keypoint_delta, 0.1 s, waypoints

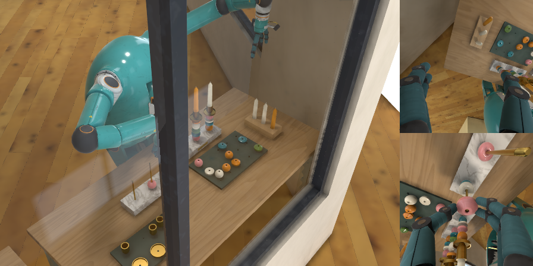R -124 1279 1290, 4 98 20, -98 0 20, 32, tips 0 -25 145, 12 25 146, -12 23 146. L 277 1038 1753, 0 100 0, -44 0 -90, 126, tips 0 75 145, 12 -74 147, -12 -74 147. Base. Camera 1432, 1 67 75, 100 -1 0

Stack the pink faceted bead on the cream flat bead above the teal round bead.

R500510500486500503514500497t500508498i500495499m500495500 L500501499 B500500500
